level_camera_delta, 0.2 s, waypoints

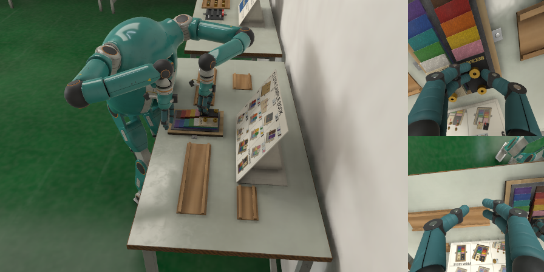R -135 815 1059, 1 100 0, 11 0 99, 23, tips 0 -21 145, 12 19 146, -12 20 147. L 19 902 1282, 0 100 0, 45 0 89, 17, tips 0 17 145, 12 -17 146, -12 -17 147. Base. Camera 1813, 1 64 77, 100 -1 0

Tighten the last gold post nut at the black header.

R500500500500500500501t500500500i500501500m500500500 L500500500500500500505t500502501i500498500m500498500 B500500500
